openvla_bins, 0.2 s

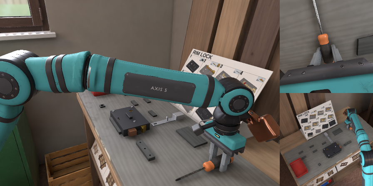R 238 213 615, 0 91 40, -41 -37 83, 33. Camera 478, 0 -91 -41

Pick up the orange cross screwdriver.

128 128 128 127 128 128 53
